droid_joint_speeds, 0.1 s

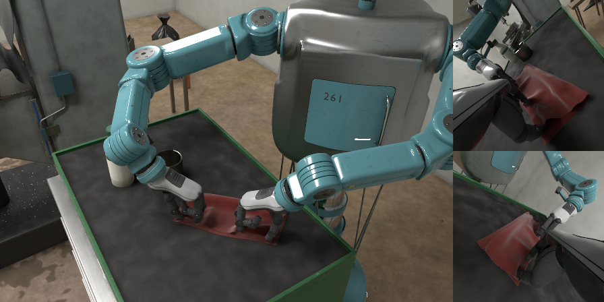R joints 68 63 -68 83 116 -75 -78, 457 -330 16, 0 3 -100, 1 100 3, 13, tips 15 28 124, 15 67 125, 7 44 72. L joints 81 -7 -86 57 97 -55 -46, 466 -174 16, 8 -5 -100, 19 98 -3, 30, tips 15 -16 123, 15 -79 124, 7 -43 74. Torso joints 360. Camera 1059 -100 687, -78 -18 -61, -23 97 0

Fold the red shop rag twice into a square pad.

[0.00, 0.01, 0.01, -0.03, 0.01, -0.02, -0.03, 0.82, 0.000, 0.000, 0.000, 0.000, 0.000, 0.000, 0.000, 0.000, 0.000, -0.03, 0.02, 0.00, -0.01, 0.00, 0.00, -0.04, 0.69, -0.001, -0.069, 0.003, 0.000, -0.031, 0.003, 0.000, 0.000, 0.000, 0.000]
